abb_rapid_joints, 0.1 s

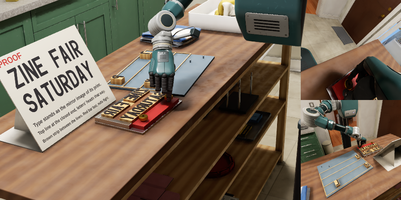R joints 83 39 -116 111 110 -40 -63, 358 -4 40, 0 1 -100, -45 89 1, 13, tips 15 24 125, 15 63 126, 6 43 74, -10 40 66, -21 39 60. Torso joints 780. Base. Camera -291 1236 664, 45 -79 -41, -88 -48 -5
MoveAbsJ [83.4,38.7,-116.1,110.8,110.0,-39.8,-63.3], vmax, fine, tool0;
g_MoveTo 13.4;
Set_thumb [14.6,24.4,124.5];
Set_index [15.2,62.5,126.2];
Set_middle [6.2,43.2,74.3];
Set_ring [-9.9,40.5,66.2];
Set_little [-20.6,39.3,59.7];
Set_torso [780.2];
Set_base [0.0,0.0,0.0];

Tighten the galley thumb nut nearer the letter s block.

MoveAbsJ [84.1,39.5,-117.3,112.1,107.4,-36.8,-57.9], vmax, fine, tool0;
g_MoveTo 0.0;
Set_thumb [16.1,42.2,120.5];
Set_index [17.2,48.1,120.6];
Set_middle [6.2,43.2,71.3];
Set_ring [-9.9,40.5,63.2];
Set_little [-20.6,39.3,57.7];
Set_base [0.0,-0.1,0.0];
